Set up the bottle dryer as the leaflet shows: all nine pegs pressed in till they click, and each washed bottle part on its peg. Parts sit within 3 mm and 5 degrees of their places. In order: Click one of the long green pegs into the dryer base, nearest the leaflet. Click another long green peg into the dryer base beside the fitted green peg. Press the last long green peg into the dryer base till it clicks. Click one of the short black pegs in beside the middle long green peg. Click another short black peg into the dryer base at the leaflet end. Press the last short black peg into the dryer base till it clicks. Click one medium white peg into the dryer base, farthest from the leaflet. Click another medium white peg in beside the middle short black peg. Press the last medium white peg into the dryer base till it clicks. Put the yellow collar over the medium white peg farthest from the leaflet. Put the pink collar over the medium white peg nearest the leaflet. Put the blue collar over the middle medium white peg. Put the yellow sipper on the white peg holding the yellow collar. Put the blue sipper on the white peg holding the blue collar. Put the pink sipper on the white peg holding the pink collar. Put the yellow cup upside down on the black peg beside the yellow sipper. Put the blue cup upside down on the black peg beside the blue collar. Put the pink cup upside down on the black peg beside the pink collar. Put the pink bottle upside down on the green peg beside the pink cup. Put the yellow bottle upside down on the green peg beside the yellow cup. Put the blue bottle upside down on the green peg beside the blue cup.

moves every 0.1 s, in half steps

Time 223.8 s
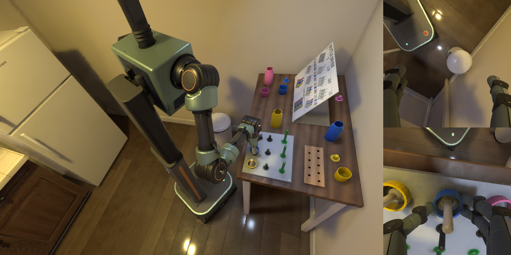C551 R535741385509600497514502599041t500471645i512529647m488528647e483663325 L453721511499600498478501598126t500575645i512426647m488426647e394678461

R498504499
R498504499
R498504499
R498506499
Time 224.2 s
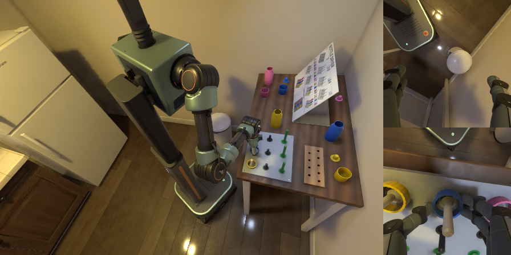C551 R535742385509600497514501599041t500470645i512529646m488528646e482663326 L453721511499600498478501598126t500575645i512426647m488426647e394678461

R498498499
hold
R500500500
hold
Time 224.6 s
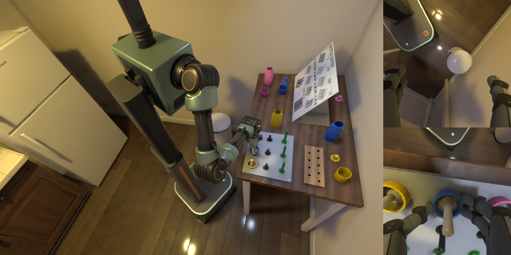C551 R535742385509600497514501599041t500470645i512529646m488528647e482663326 L453721511499600498478501598126t500575645i512426647m488426647e394678461

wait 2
Rt500509498i500493499m500493498
Rt500503500i500497500m500497500
Rt500499500i500501500m500501500
Rt500498500i500502500m500502500
Rt500497500i500503500m500503500
Rt500496500i500504500m500504500
Rt500494500i500506500m500507500
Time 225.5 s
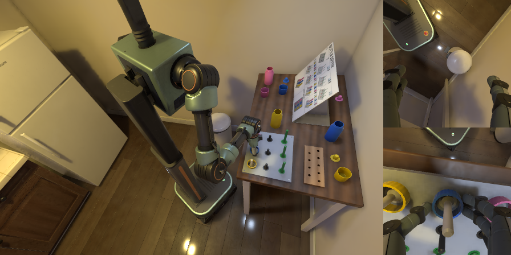C551 R535742385509600497514502599050t500466646i512533647m488532647e482664326 L453721511499600498478501598126t500575645i512426647m488426647e394678461

hold
Ri500503500
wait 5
R500500500
hold
hold
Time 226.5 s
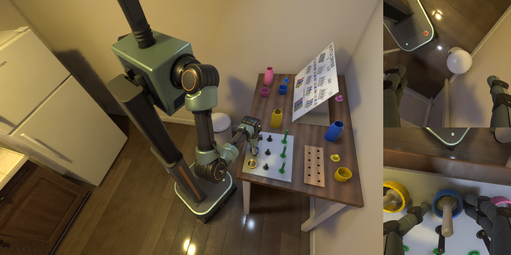C551 R536742385509600497514502599057t500462646i512537647m488537647e482664326 L453721511499600498478501598126t500575645i512426647m488426647e394678461

R498488499
R498474499
R499458497
R503446499
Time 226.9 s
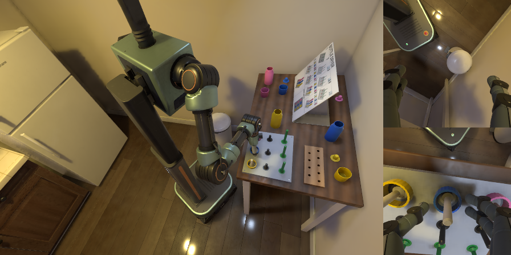C551 R536737385509600497514502599058t500462646i512537647m488537647e485662323 L453721511499600498478501598126t500575645i512426647m488426647e394678461

R514432502
R527426504t500501500i500499500m500499500
R546432511t500504500i500497500m500497500
R563444517t500502500i500498500
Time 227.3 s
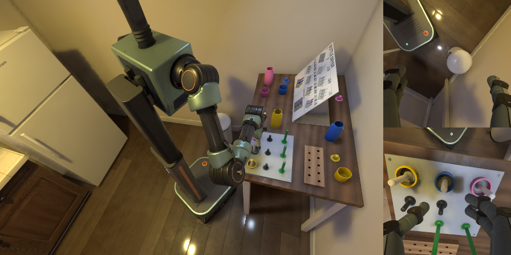C551 R542722386509600497514501599056t500463646i512536647m488536647e500655317 L453721511499600498478501598126t500575645i512426647m488426647e394678461

R572450517t500504500i500497500m500497500
R574454513500498500500t500501500
R572464502499486502500t500504500i500497500m500497500
R572476493500476504500t500501500i500499500m500499500
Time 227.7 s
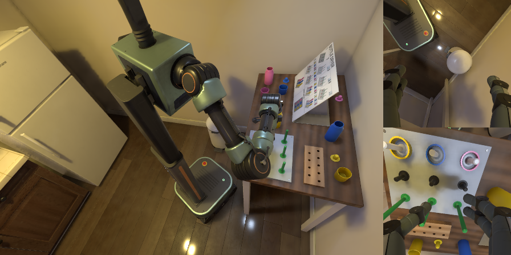C551 R558713389508600497510502599050t500466646i512533647m488533647e519648318 L453721511499600498478501598126t500575645i512426647m488426647e394678461

R572486488500470504500t500504499i500497499m500497499
R575490487500466504500t500501500i500499500m500499500
R572492488499468506500t500504500i500497500m500497500
R572492488499468506500t500501500
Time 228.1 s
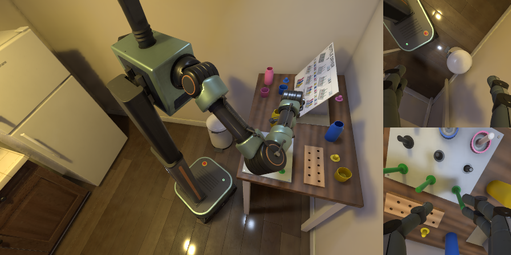C551 R574711386504600498487502599045t500469645i512531646m488531646e528643321 L453721511499600498478501598126t500575645i512426647m488426647e394678461

R572492488499468506500t500503500
R573490487500468504500t500499500
R574486480501468503500
R576480472499468502500t500499500
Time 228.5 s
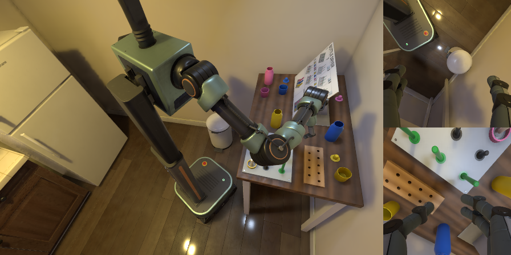C551 R589709383500600499466501594042t500470645i512530646m488530646e534645328 L453721511499600498478501598126t500575645i512426647m488426647e394678461

R574478467498468499500
R575476465499468497500
R578476462499468497500
R577478464498470499500
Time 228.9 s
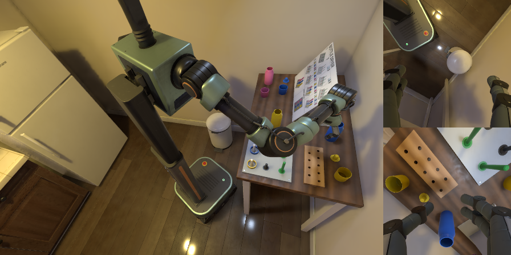C551 R608705375500600499442501581043t500470645i512530646m488530646e541644334 L453721511499600498478501598126t500575645i512426647m488426647e393678461

R577480464500470500500
R576482463501472498500
R563486466499476497500
R551490469499480497500
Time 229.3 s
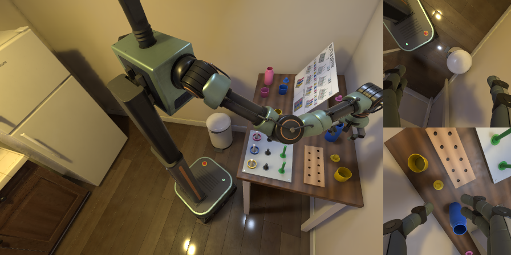C551 R625701367499600500427500568043t500470645i512530646m488529646e549641346 L453721511499600498478501598126t500575645i512426647m488426647e393678461

R536492475499486497500
R524494483497490496500
R512496493
hold
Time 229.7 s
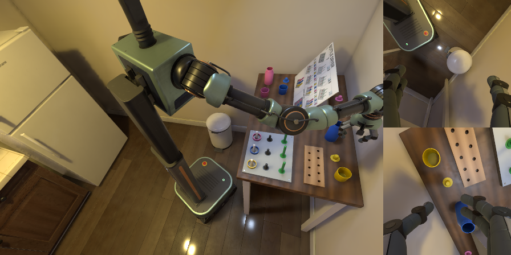C551 R631701363500600499421501562043t500470645i512530646m488529646e553638352 L453721511499600498478501598126t500575645i512426647m488426647e393678461

R497496501500500500500
R496496500
hold
R496498498
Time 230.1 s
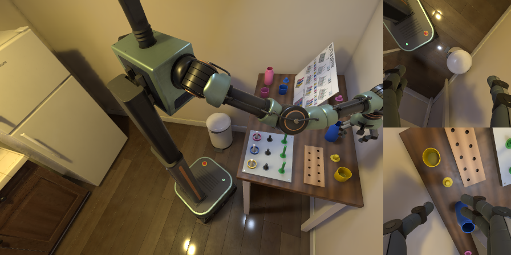C551 R631701363500600499421501562043t500470645i512530646m488529646e553638352 L453721511499600498478501598126t500575645i512426647m488426647e393678461

R496504498e501508503 L497506501e502508501
R497518501e501520503 L497520501e502522501
R497532501e501536503 L497534501e502536501
R497542501e501542503 L498544499e503542499
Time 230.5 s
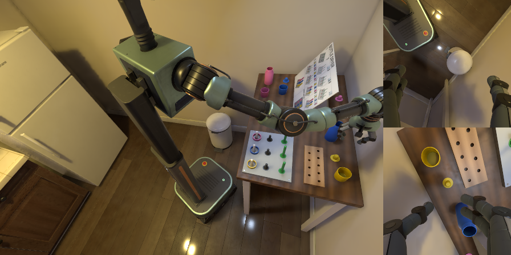C551 R631705363500600499421501562043t500470645i512530646m488529646e553642352 L453725511499600498478501598126t500575645i512426647m488426647e393682461

R496552500e501546507 L498554499e502544496
R497546501e500544504 L496548500e501542498
R498542499e501542503 L496544500e500542500
R496538498e501542503 L497540501e502542501
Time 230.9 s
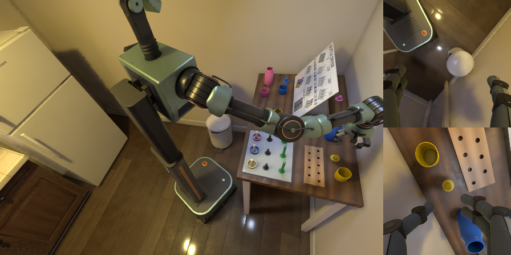C551 R631716362500600499421501562043t500470645i512530646m488529646e553652352 L453736511499600498478501598126t500575645i512426647m488426647e393692461

R496534500e499540502 L498538499e502540501
R497536501e501540503 L498540499e502540501
R497538501e501540503 L497540501e502540501
R497534501e501540503 L497536501e502540501
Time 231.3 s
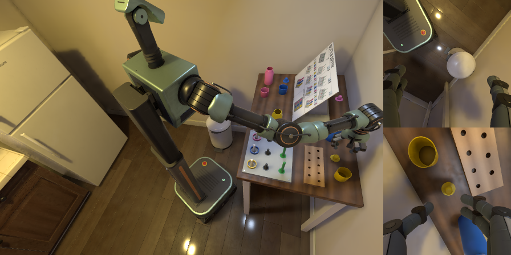C551 R631725363500600499421501562043t500470645i512530646m488529646e553661353 L453745511499600498478501598126t500575645i512426647m488426647e393700460

R497534501e500540500 L497536501e502542501
R496530500e501540498 L497532501e501542503
R496520500e501532498 L498522499e503536504
hold
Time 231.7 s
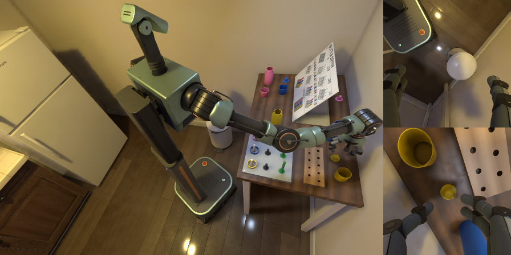C551 R631732363500600499421501562043t500470645i512530646m488529646e553669352 L453752511499600498478501598126t500575645i512426647m488426647e393709461

hold
hold
hold
hold
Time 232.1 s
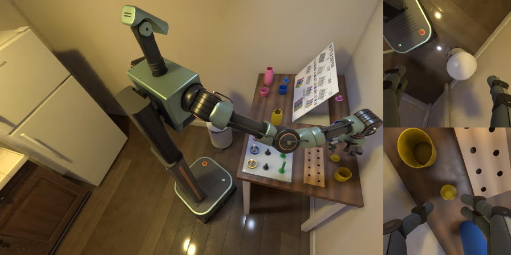C551 R631732363500600499421501562043t500470645i512530646m488529646e553669352 L453752511499600498478501598126t500575645i512426647m488426647e394709461

R496502500i500499500m500499500 L497500501
R496508500m500499500
R496514500498500499500t500504500i500497500m500497500
R498518499t500500501i500500501m500500501
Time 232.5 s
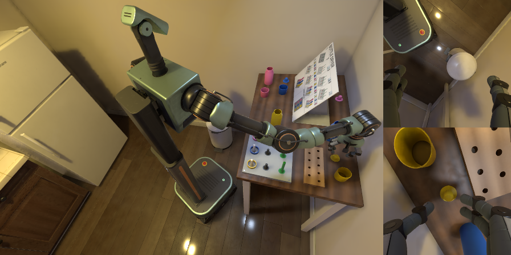C551 R631734363500600498421501562039t500471645i512528646m488528646e553670352 L453752511499600498478501598126t500575645i512426647m488426647e393709461

R498524499t500504500i500497500m500497500
R497526501t500499500i500499500m500499500
R497528501i500500499m500500499
R496528500t500499500i500501500m500501500
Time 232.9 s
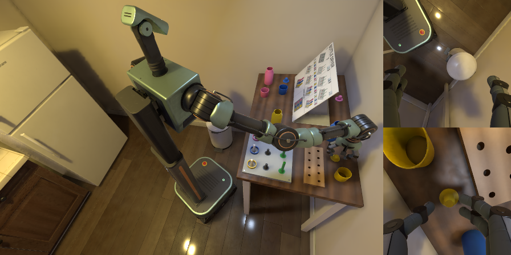C551 R631740363500600498421501562038t500471646i512527647m488527647e554670355 L453752511499600498478501598126t500575645i512426647m488426647e393709461

R496524500
R496520500
R497514501
R497506501
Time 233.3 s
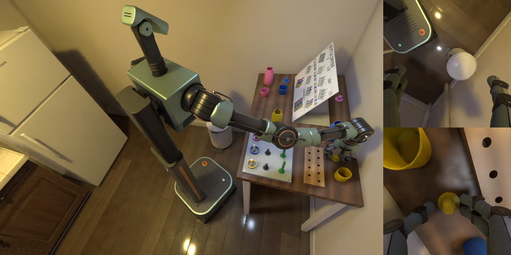C551 R631745363500600498421501562040t500471646i512528647m488528647e554671358 L453752511499600498478501598126t500575645i512426647m488426647e393709461

hold
R498498499
hold
hold
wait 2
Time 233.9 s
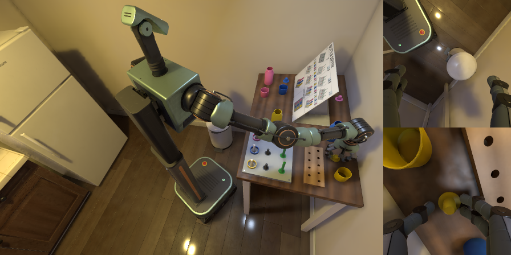C551 R631746363500600498421501562040t500471646i512528647m488528647e554671358 L453752511499600498478501598126t500575645i512426647m488426647e393709461

R495496502
hold
hold
hold
Rt500504500i500496500m500496500
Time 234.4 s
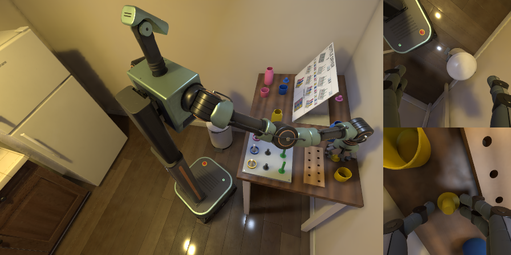C551 R631745363500600498421501562039t500471646i512528647m488528647e554671358 L453752511499600498478501598126t500575645i512426647m488426647e393709461

Rt500505500i500495500m500495500
Rt500505500i500495500m500495500
Rt500505500i500495500m500495500
Rt500505500i500495500m500495500
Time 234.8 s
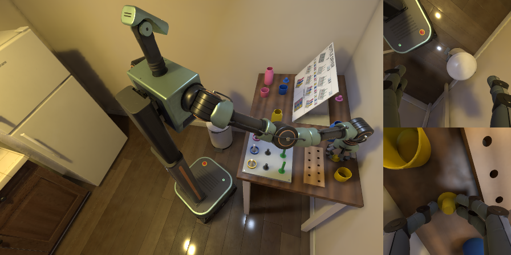C551 R631745363500600498421501562027t500478646i512522647m488522647e554671358 L453752511499600498478501598126t500575645i512426647m488426647e393709461

Rt500505500i500495500m500495500
Rt500505500i500495500m500495500
Rt500505500i500495500m500495500
Rt500505500i500495500m500495500
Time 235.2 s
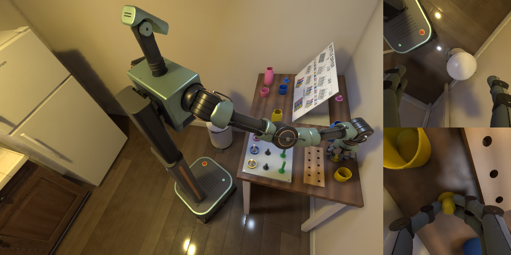C551 R631745363500600498421501562017t500483646i512517647m488517647e554671358 L453752511499600498478501598126t500575645i512426647m488426647e393709461

Rt500505500i500495500m500495500
Rt500500499i500498500m500499500
Rt500504498i500497498m500497498
Rt500509496i500494497m500494497
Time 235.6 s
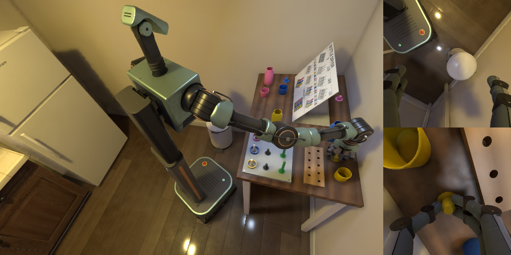C551 R631745363500600498421501562014t500484646i512515647m488515647e554671358 L453752511499600498478501598126t500575645i512426647m488426647e393709461

Rt500512496i500492497m500492497
Rt500511496
R496496500
Ri500492497m500492497
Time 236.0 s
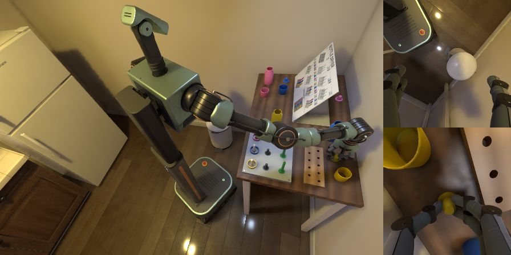C551 R631745363500600498421501562011t500486645i512514646m488515646e554671358 L453752511499600498478501598126t500575645i512426647m488426647e393709461

hold
hold
R498494499 L497496501
R497484501e503486504 L497486501e502488501
R496472500e501472503 L498474499e500474500
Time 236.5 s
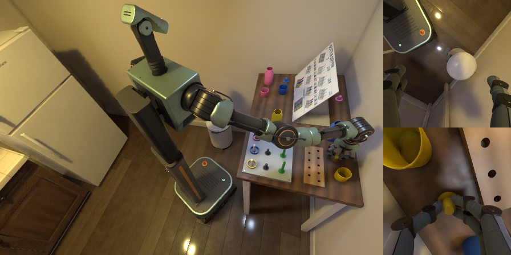C551 R631743363500600498421501562011t500486645i512514646m488515646e554670357 L453750511499600498478501598126t500575645i512426647m488426647e393708461

R496460500e501462503 L498462499e501462498
R496450500e500458500 L496454498e502458501
R496440500e500456496 L496444500e503458504
R496446498e501456498 L497448501e503458504
